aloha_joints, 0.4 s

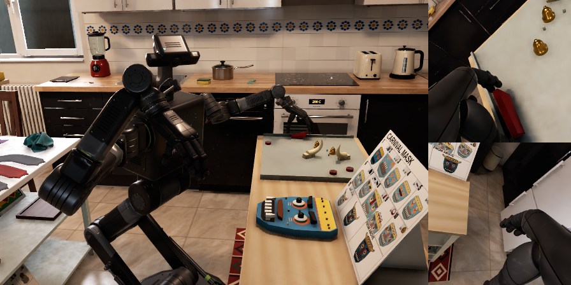R joints 89 67 -29 118 -96 115 -139, 380 -349 291, 0 0 -100, 100 0 0, 96, tips 15 -12 123, 21 106 124, 4 106 125, -13 107 122, -28 104 102. L joints 135 124 -103 87 80 -71 -19, 231 715 48, 4 2 -100, -94 -33 -4, 88, tips 15 5 124, 24 -98 126, 6 -98 125, -10 -40 66, -21 -39 60. Torso joints 220. Base. Camera 915 -985 651, -54 77 -34, 82 57 -3
[2.350, 2.172, -1.796, 1.523, 1.397, -1.235, -0.333, 0.92, 0.015, 0.005, 0.124, 0.024, -0.098, 0.126, 0.006, -0.098, 0.125, -0.010, -0.040, 0.066, -0.021, -0.039, 0.060, 1.550, 1.167, -0.498, 2.057, -1.678, 1.999, -2.432, 1.00, 0.015, -0.012, 0.123, 0.021, 0.106, 0.124, 0.004, 0.106, 0.125, -0.013, 0.107, 0.122, -0.028, 0.104, 0.102, 0.220, 0.000, 0.000, 0.000]

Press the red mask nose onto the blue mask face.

[2.382, 2.196, -1.846, 1.524, 1.375, -1.205, -0.342, 0.92, 0.015, 0.005, 0.124, 0.024, -0.098, 0.126, 0.006, -0.098, 0.125, -0.010, -0.040, 0.066, -0.021, -0.039, 0.060, 1.550, 1.167, -0.498, 2.057, -1.678, 1.999, -2.433, 1.00, 0.015, -0.012, 0.123, 0.021, 0.106, 0.124, 0.004, 0.106, 0.125, -0.013, 0.107, 0.122, -0.028, 0.104, 0.102, 0.220, 0.000, 0.000, 0.000]
